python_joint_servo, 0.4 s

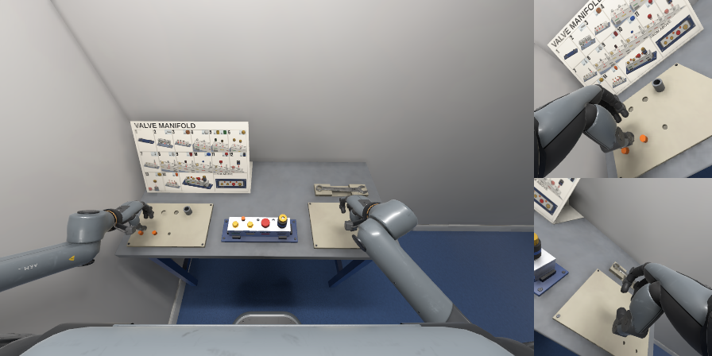R joints -19 39 -18 129 10 -63 34, 433 -269 147, -1 0 -100, 100 1 -1, 16, tips 17 24 107, 26 69 109, 6 44 75, -13 40 66. L joints 4 89 -58 100 -5 -12 95, 451 446 85, 0 -1 -100, -100 0 0, 28, tips 17 -24 124, 26 -69 125, 6 -69 125, -13 -41 66. Torso joints 868. Base. Head 0 52. Camera 126 1 752, 62 0 -78, 0 -100 0
right.servo_j([-0.336, 0.684, -0.315, 2.248, 0.171, -1.099, 0.591])
right.gripper.move(0.016)
right.move_thumb(0.017, 0.024, 0.107)
right.move_index(0.026, 0.069, 0.109)
right.move_middle(0.006, 0.044, 0.075)
right.move_ring(-0.013, 0.040, 0.066)
left.servo_j([0.076, 1.547, -1.011, 1.751, -0.083, -0.211, 1.663])
left.gripper.move(0.028)
left.move_thumb(0.017, -0.024, 0.124)
left.move_index(0.026, -0.069, 0.125)
left.move_middle(0.006, -0.069, 0.125)
left.move_ring(-0.013, -0.041, 0.066)
torso.move(0.868)
base.move(0.000, 0.000, 0.000)
head.move(0.000, 0.900)

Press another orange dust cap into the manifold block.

right.move_thumb(0.017, 0.024, 0.108)
right.move_middle(0.006, 0.044, 0.074)
left.servo_j([0.067, 1.533, -1.004, 1.742, -0.093, -0.215, 1.663])
left.move_thumb(0.017, -0.023, 0.124)
left.move_ring(-0.013, -0.040, 0.066)
head.move(0.002, 0.900)
